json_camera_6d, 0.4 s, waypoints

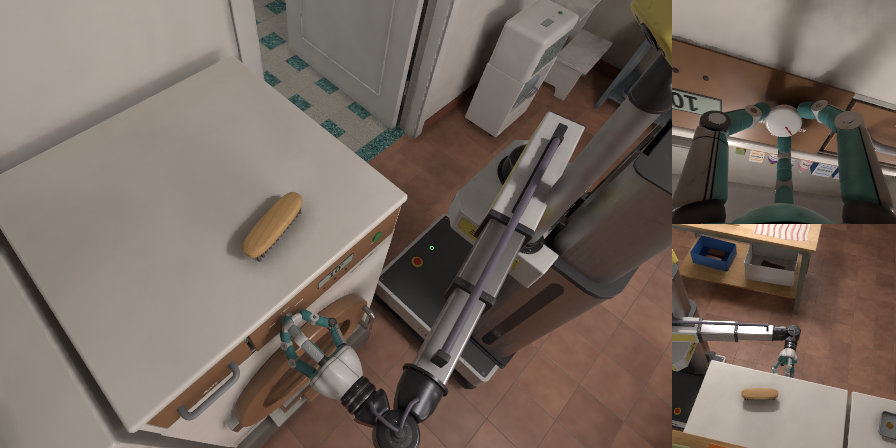R -76 184 725, -69 -62 37, -69 44 -57, 39, tips 0 -27 146, 23 13 146, -25 15 146. Camera 1767, 3 -52 -86
{"arm": {"position": [-0.076, 0.184, 0.725], "rotation": [-0.195, 0.650, 0.734, -0.693, 0.438, -0.572], "gripper": 0.039, "thumb": [0.000, -0.027, 0.146], "index": [0.023, 0.013, 0.146], "middle": [-0.025, 0.015, 0.146]}}

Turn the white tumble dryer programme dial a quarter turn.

{"arm": {"position": [-0.077, 0.184, 0.725], "rotation": [-0.563, 0.783, 0.267, -0.448, -0.018, -0.894], "gripper": 0.023, "thumb": [0.000, -0.009, 0.140], "index": [0.003, 0.002, 0.136], "middle": [-0.004, 0.002, 0.136]}}
